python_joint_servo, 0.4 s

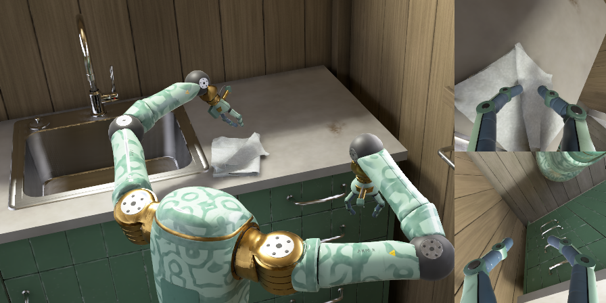R joints 108 72 -70 125 107 -108 -49, 323 -234 994, 10 3 -99, -26 96 0, 36, tips 0 -24 97, 0 23 97. L joints 118 47 -103 67 -60 67 -82, 558 219 992, 38 -43 -82, -22 -90 38, 15, tips 0 13 97, 0 -13 97. Torso joints 271. Camera -764 -604 1856, 71 47 -52, 51 -86 -7
right.servo_j([1.881, 1.257, -1.213, 2.185, 1.860, -1.880, -0.853])
right.gripper.move(0.036)
right.move_thumb(0.000, -0.024, 0.097)
right.move_index(0.000, 0.023, 0.097)
left.servo_j([2.060, 0.827, -1.800, 1.171, -1.047, 1.164, -1.431])
left.gripper.move(0.015)
left.move_thumb(0.000, 0.013, 0.097)
left.move_index(0.000, -0.013, 0.097)
torso.move(0.271)

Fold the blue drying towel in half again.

right.move_thumb(0.000, -0.023, 0.096)
right.move_index(0.000, 0.023, 0.096)
left.servo_j([2.070, 0.708, -1.827, 1.194, -1.156, 1.194, -1.536])
left.move_thumb(0.000, 0.013, 0.096)
